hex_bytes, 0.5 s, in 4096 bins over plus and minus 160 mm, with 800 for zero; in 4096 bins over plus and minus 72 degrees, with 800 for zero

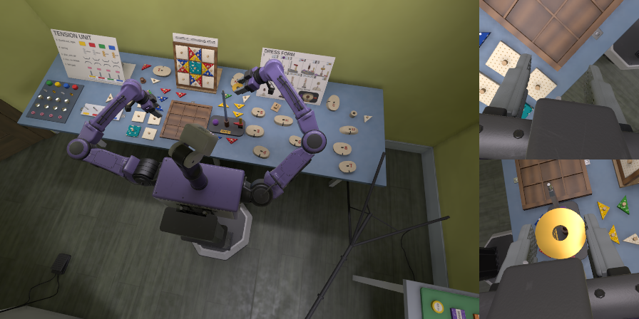R -8 929 728, -68 71 16, 23 0 97, 53. L -442 1088 701, 24 97 9, 36 0 -93, 58. Base. Camera 1331, -1 93 36, 100 1 0

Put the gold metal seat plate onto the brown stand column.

9497E9A6E8147FE7EC7FA800800800800800800612800800800
